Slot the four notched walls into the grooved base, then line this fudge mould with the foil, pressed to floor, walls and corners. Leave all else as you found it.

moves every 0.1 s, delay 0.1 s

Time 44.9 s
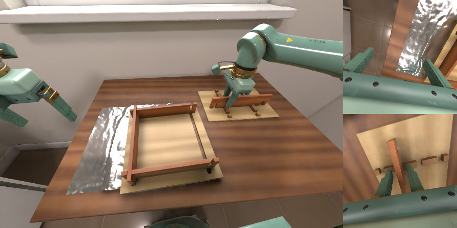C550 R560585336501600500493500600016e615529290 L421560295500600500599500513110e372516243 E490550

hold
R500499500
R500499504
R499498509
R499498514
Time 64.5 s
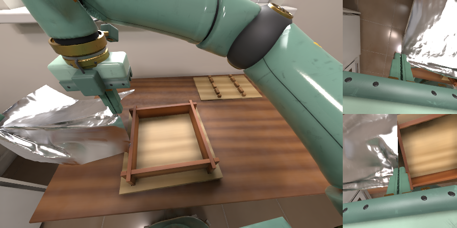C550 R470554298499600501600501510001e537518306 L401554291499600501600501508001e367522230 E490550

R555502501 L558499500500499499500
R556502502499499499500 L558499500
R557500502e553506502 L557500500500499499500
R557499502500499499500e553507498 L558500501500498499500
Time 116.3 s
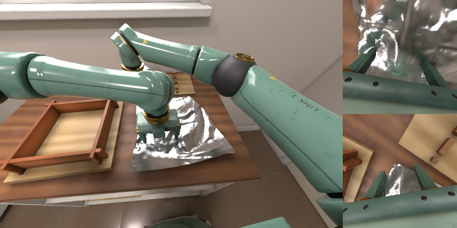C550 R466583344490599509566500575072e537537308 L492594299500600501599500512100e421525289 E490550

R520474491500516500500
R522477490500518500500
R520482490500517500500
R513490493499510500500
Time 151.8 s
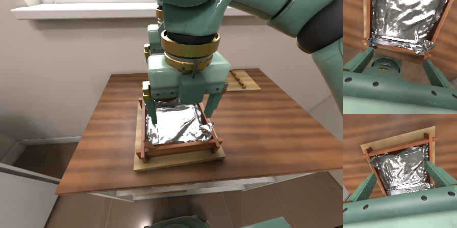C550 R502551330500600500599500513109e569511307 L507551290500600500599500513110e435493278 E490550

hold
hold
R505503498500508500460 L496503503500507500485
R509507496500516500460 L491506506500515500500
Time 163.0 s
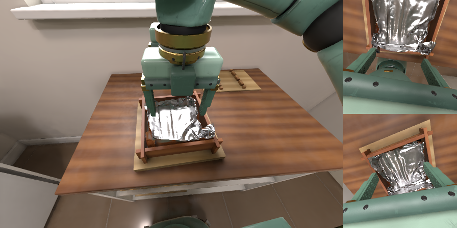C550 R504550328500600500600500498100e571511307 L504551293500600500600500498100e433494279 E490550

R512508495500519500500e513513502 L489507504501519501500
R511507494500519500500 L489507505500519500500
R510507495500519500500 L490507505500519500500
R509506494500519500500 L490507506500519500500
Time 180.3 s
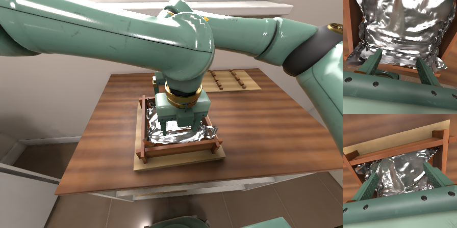C550 R503570328500600500599500513109e573525310 L507571294500600500599500513075e436505285 E490550

R496452501 L500451495
R496460501 L500457494
R497469501 L500467495
R499483501 L500483497500500501500
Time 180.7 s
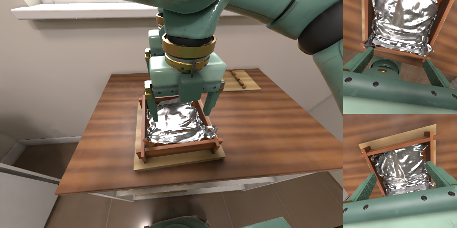C550 R502551328500600500599500513109e570512308 L507551293500600500599500513110e436494279 E490550

R500494500 L500495499
hold
hold
R505503498500508500490 L495503500500508500490
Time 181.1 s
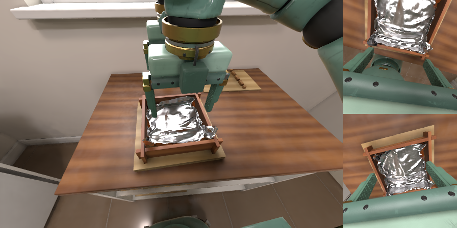C550 R501549329500600500599500513109e569509306 L507549292500600500599500513110e436491277 E490550

R510506496500516500500e511512503 L491506502500516500500
R512508495500519500500e514514503 L489508504500519500500
R512508495500519500500e513509501 L488508504500519500500
R511507495500519500500e512507500 L489507503500519500500e488517508
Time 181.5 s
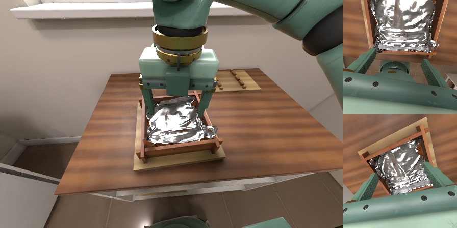C550 R505551327500600500600500490099e573513307 L503551293500600500600500490100e432495279 E490550

R510506494500519500500e511508500 L490507504500519500500e488518507
R510507494499519500500 L490508505500518500500e492518508
R509506494500519500500 L491507505500518500500
R509505493500519500500 L492506504500519500500
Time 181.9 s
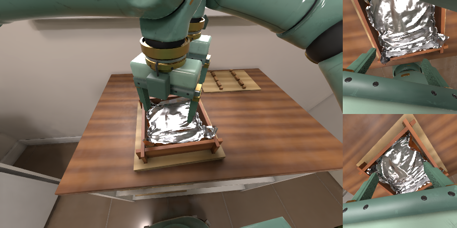C550 R510555325500600500593500462099e578517307 L498555296500600500593500463100e427503283 E490550

R508505493500518500500 L492506505501519501500
R507506493499518500500 L492506507501519501500
R506507492499519499510 L493506507500519500510
R505507492500519499500 L494507508500519500500
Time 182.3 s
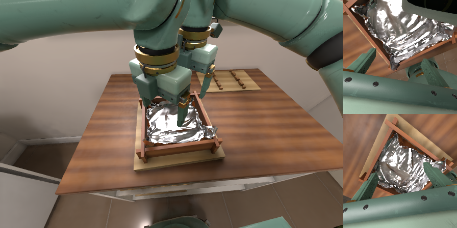C550 R513557323499600500581501441099e581520307 L495558298500600501580501440100e424510285 E490550

R505507492500519500500 L495507508500519500500
R505507492500519500500 L496508509500518500500
R504508492500518500500 L496509510500518500500e500521506
R503509492500518500500 L496510510500519500500
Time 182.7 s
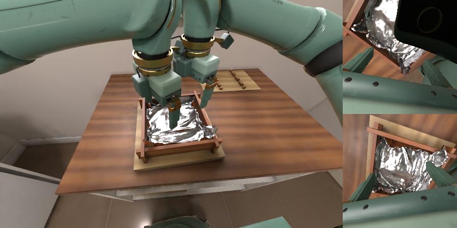C550 R515561319500600500557500418109e584524308 L493562303500600500557500418110e423517287 E490550

R502510492500519500500 L497510509500519500500
R501509492500519500500 L498509509501518500500
R501510491500519500500 L498509509501518501500
R502511492500518500500 L498511509500518501500
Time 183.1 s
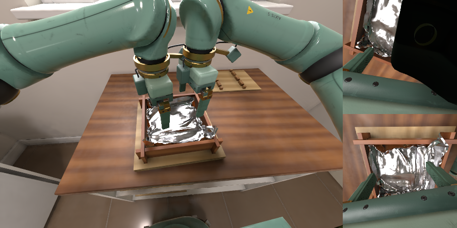C550 R516565316500600500531500405109e585529308 L491566307500600500532500405110e423525289 E490550

R502514494500516500500 L499514508500516500500
R501523496499509500500 L499522504501510500500e500527502
R500531498 L500530501e500531501
R500532502500500500500 L500532501500500500500
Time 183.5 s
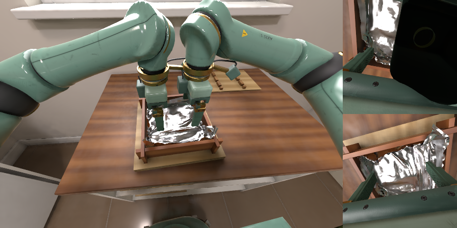C550 R516574314500600500513500401109e586536308 L491574310500600500513500401110e424534290 E490550

R501528504 L499529503
R504517509 L495518508
R506507512 L491507511
R510501510 L487501507
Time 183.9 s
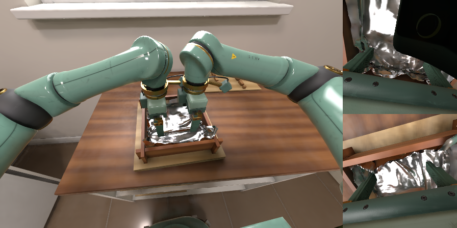C550 R517584317500600500513500401109e588543307 L490584313500600500513500401110e423545290 E490550

R513500505 L485501501
R513502503 L486502499
R511505502 L488505499
R508508501 L491508500
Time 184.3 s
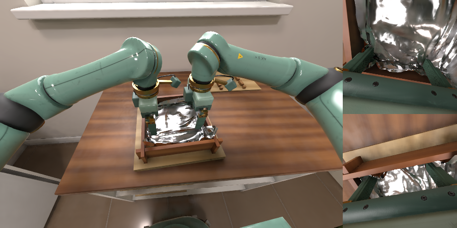C550 R523585320500600500513500401109e592543306 L484585314500600500513500401110e418546288 E490550

R505508499 L494509500
R498501495 L502502497e502505500
R493493492 L508495494
R491488491 L511489494
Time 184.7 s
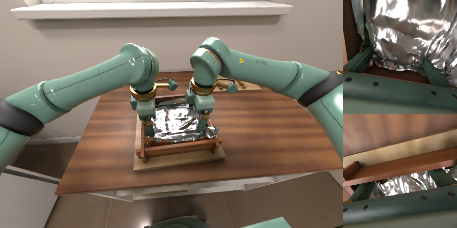C550 R524587319500600500513500401109e594545305 L482587314500600501513501401110e417548287 E490550

R493484492 L510483495
R496475494 L507475495
R498465495 L504466494
R500457495 L502458493
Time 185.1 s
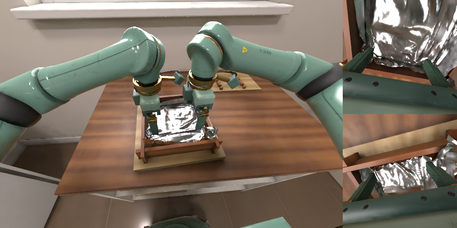C550 R521578316500600500513500401109e591540306 L486578311500600500513500401110e419542289 E490550

R502453494 L500453493e501463498
R503452495 L498453494e500464496
R503454496 L497455494e500463494
R503463496 L497462496e501469494
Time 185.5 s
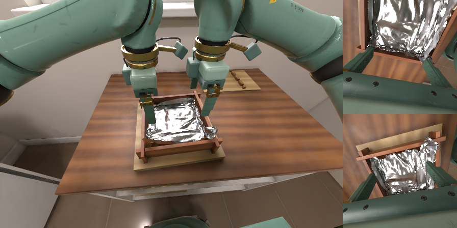C550 R521558314500600500513500401109e590528306 L486559309500600500513500401110e420526288 E490550

R503473497 L498471497
R502485498 L499484498
L500494499
hold
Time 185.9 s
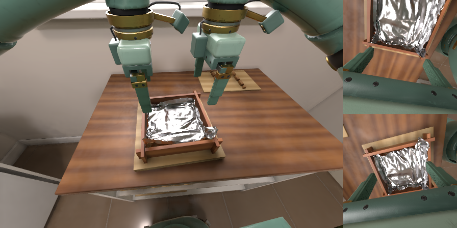C550 R522548313500600500513500401109e590519305 L485549308500600500513500401110e420515286 E490550

hold
R495515500 L504514501
R490532500 L508530503
R488543502 L511542506
R489546503e493535507 L512545507e509539509
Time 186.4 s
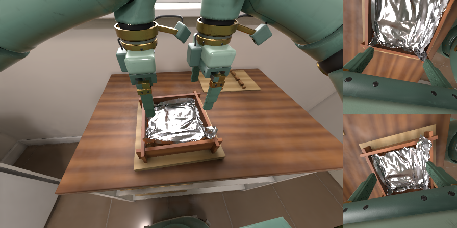C550 R520555313500600500513500401109e588524306 L487555308500600500513500401110e421520288 E490550

R492544501 L509543504e507540506
R495539501 L504539502e503536503
R498535500 L502536499
R499532498 L502533497
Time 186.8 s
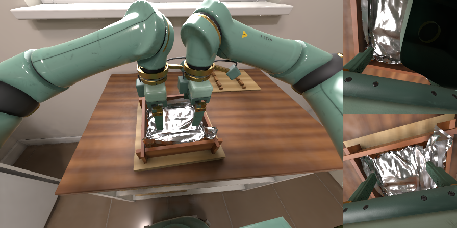C550 R517574314500600500513500401109e586538308 L491574311500600500513500401110e424536290 E490550

R502521491 L501521491
R505509484 L500510485
R507502483 L497503483
R509501486 L494501485
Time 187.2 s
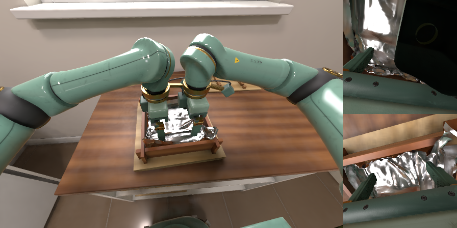C550 R517584311500600500513500401109e588544307 L491584307500600500513500401110e423544290 E490550

R512501492 L490501489
R515501496 L488501492
R514503499 L489503495
R511505500 L490505496
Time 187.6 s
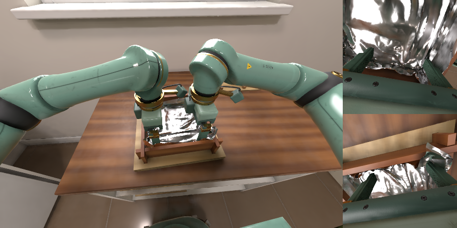C550 R522584307500600500513500401109e593545305 L488585303500600501513501401110e418544288 E490550

R508508500 L492507497e493510496
R505508500 L495507498
R498501502 L501501503
R491494505500500500490 L506495508500500500490
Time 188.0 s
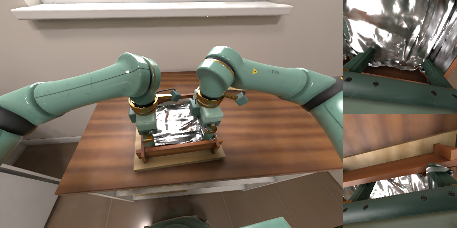C550 R526587307500600500513500401109e597547303 L484587301500600500513500401110e415547287 E490550

R487491507500500500490 L509492510500500500490
R487492508500500500460 L510493511500500500460
R488496510500500500460 L509496513501500500460
R490500512501500500460 L506500514501500500464
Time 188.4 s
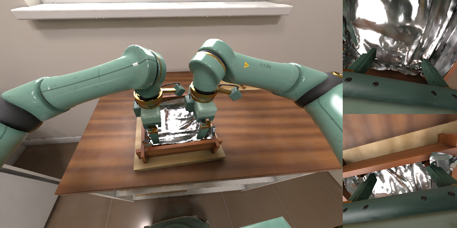C550 R521585310500600500513500401109e592545305 L487585306500600500513500401086e419545289 E490550

R495503513 L502503513
R500505512500500500460 L498505511
R504504509500500500480 L495504508
R506502507 L492502506
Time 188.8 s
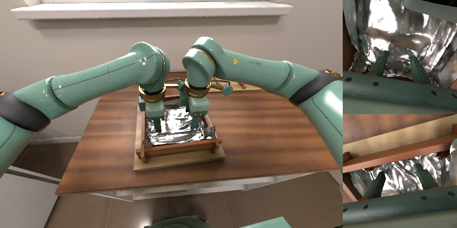C550 R519586316500600500513500401058e589545306 L488586311500600500513500401050e421546289 E490550

R508498504 L490498502
R510496502 L489495499
R510494501 L489494498
R509494501 L490493499e492499498
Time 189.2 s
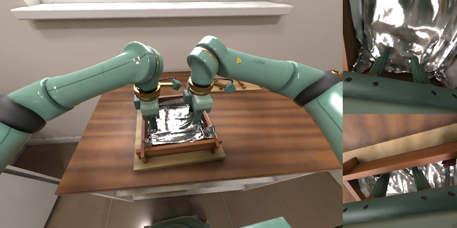C550 R522586318500600500513500401049e592545305 L484586313500600500513500401050e418546288 E490550

R507493500 L493492499
R502493499 L498493499
R494492498 L506493500
R487491498 L513493501
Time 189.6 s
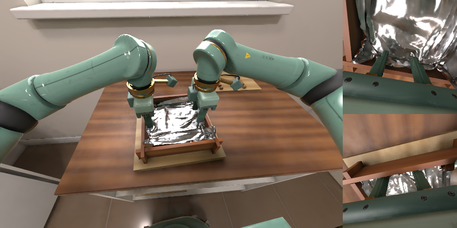C550 R525583318500600500513500401049e595543304 L481583312500600501513501401050e416545287 E490550

R488485498 L512485501
R494475497500500500540 L506475500500500500540
R498463496500500500540 L502463498500500500540
R500455496500500500540 L500454497500500500540e502464499
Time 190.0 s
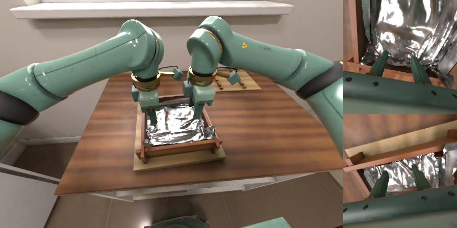C550 R521576317500600500513500401064e590538306 L486577313500600500513500401064e420539289 E490550

R502451493500500500520 L499451493500500500520e501462496
R504452490 L498454489e500462494
R503460490 L499461489
R502471493500500500500 L500470493
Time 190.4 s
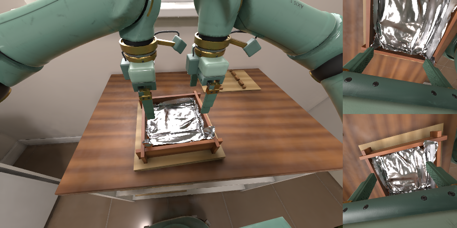C550 R521556315500600500513500401110e589526306 L485557311500600501513501401110e420523288 E490550

R501484497 L500483497
hold
hold
hold
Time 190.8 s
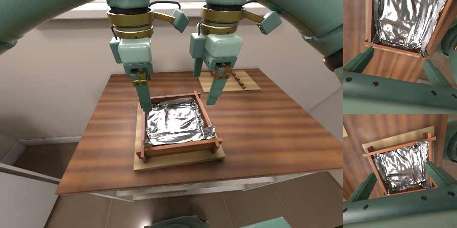C550 R522548313500600500513500401110e589520305 L485549309500600500513500401110e420515286 E490550

R499514497500500500460 L502514497500500500460
R497530494500500500460 L504530495500500500460
R496543494500500500460 L506543494500500500460e500535508
R495547493500500500464 L507547494500500500470e501540507
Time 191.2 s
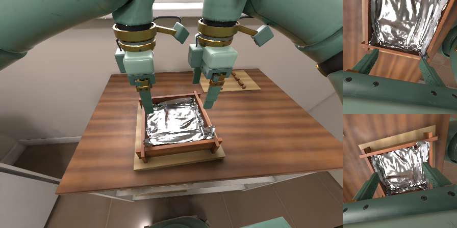C550 R521555312500600500513500401080e589525306 L486555308500600500513500401074e420520287 E490550

R497545493 L507545494e502538505
R499540495 L504540496
R500536498 L502535499
R501532499 L500531500
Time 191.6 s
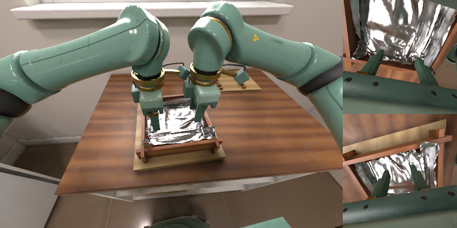C550 R520572310500600500513500401044e590538307 L488573306500600500513500401070e420536289 E490550

R503525500 L497525499
R506517500 L494517498
R508507501 L491507498
R510499501 L490500497e491505496
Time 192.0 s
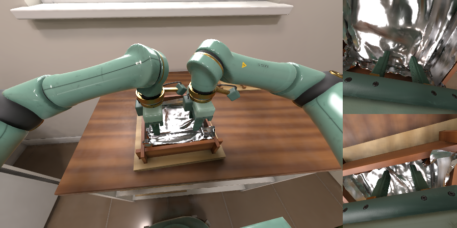C550 R521586310500600500513500401044e592545305 L487586306500600500513500401044e419545288 E490550

R511495501 L489495497
R510494501 L491493498
R507493501 L494492499
R502492500 L498491499
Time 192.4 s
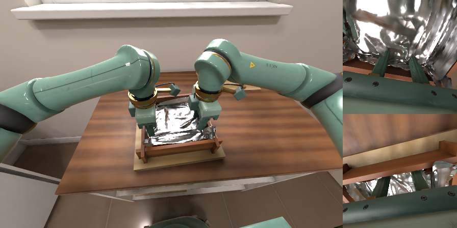C550 R526585311500600500513500401044e596545303 L483585305500600500513500401044e415545287 E490550

R494492498 L506492501
R488492497 L513495504
R489488499 L512500511
R493482501 L507504519
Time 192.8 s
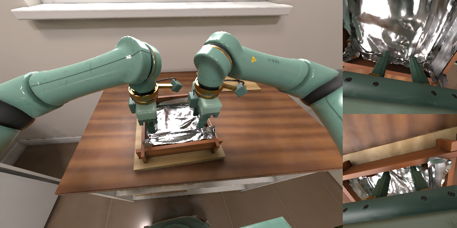C550 R524582311500600500513500401044e594543305 L485582306500600500513500401044e417542288 E490550

R497478502 L502506524
R499478502 L500507525
R500481502 L499506521e508511501
R501485501 L499504515
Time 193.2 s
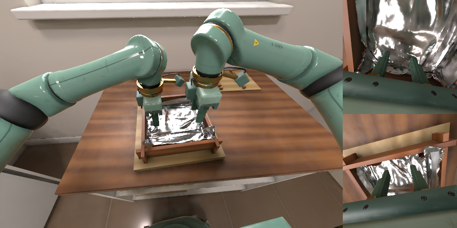C550 R522573311500600500513500401044e592537306 L487585316500600500513500401044e421545289 E490550

R501487500 L499502511
R500488500 L499501509
R500488501 L499501508
R500489501 L499500507
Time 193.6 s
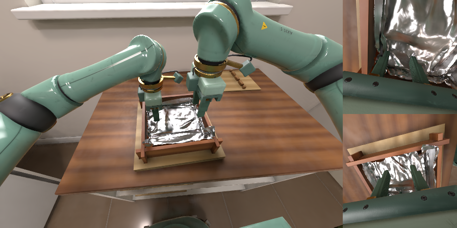C550 R522568312500600500513500401044e591533306 L486586321500600500513500401044e424547290 E490550

R500490500 L500497504
R501490500 L500494500
R501487501 L501493493
R501484502 L502491486
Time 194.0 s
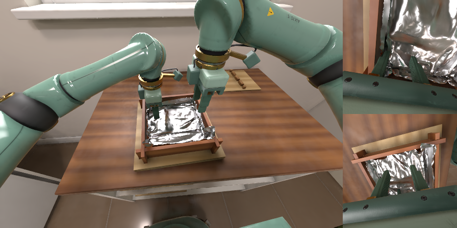C550 R522563312500600500513500401044e591530306 L486585323500600500513500401044e424547290 E490550

R500484501 L502483484
R500485500500500500540 L500474486500500500540
R501483500500500500540 L499462487500501500540e496470500
R501481500500500500540 L498453486500500500540e496463498
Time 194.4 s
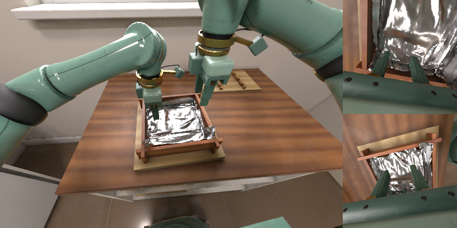C550 R522557313500600500513500401058e590526306 L487578317500600501513500401055e422540290 E490550

R500484500500500500525 L498449484500500500526e495457495
R499488499 L497450483e496457493
R500492500 L497458486e497463492
R500494500 L498468490499500500500e499473493
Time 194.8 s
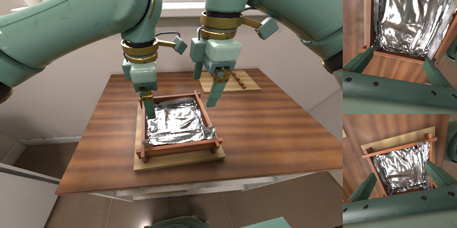C550 R522550313500600500513500401110e590521305 L486557311500600501513501401110e420523288 E490550

L499481494
L500493498
hold
hold
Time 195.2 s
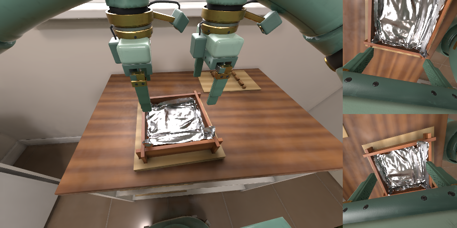C550 R522548313500600500513500401110e589520305 L485549308500600501513500401110e420515286 E490550

L503514492500500500460
L506529485500500500460
L508539481500500500460
L510542479500500500460e501532506
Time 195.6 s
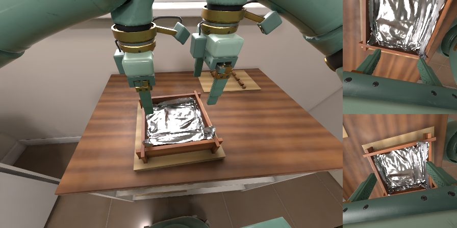C550 R522549314500600500513500401110e589520305 L486553306500600500513500401080e419519287 E490550

L509542480500500500462e503535506
L507540484
L504537488
L502532490
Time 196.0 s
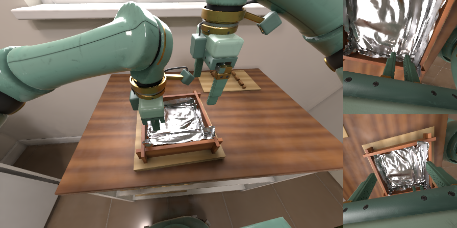C550 R522549314500600500513500401110e589520305 L490573298500600500513500401018e420533289 E490550

L500523490
R500499499 L498514489
L495509490
L493506491
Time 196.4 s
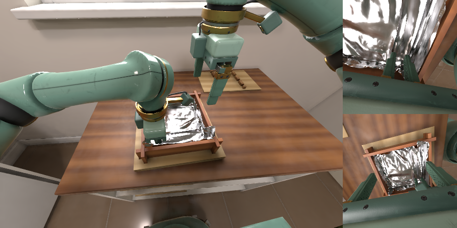C550 R522549313500600500513500401110e589520305 L490584293500600501513501401018e419541289 E490550

L491503494
L490501496e490505496
L490501497
L491501498
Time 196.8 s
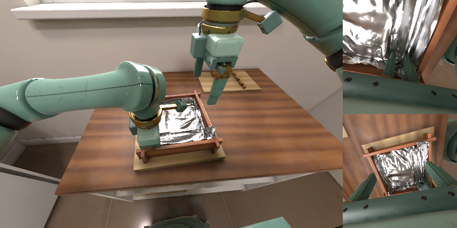C550 R522548313500600500513500401110e589520305 L486586291500600501513500401018e415543288 E490550

L500498502
L510494508500499500500
L513490512500495500500
L512486513500491500500
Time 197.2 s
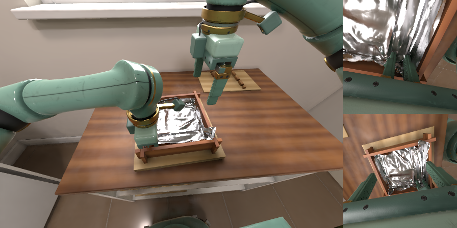C550 R522549314500600500513500401110e589520305 L486585292500600500513500401018e415543288 E490550

L509484513500486500500
L507484513501482500500
L504487513500481500500e505486501
L502491513500481500500e504491501
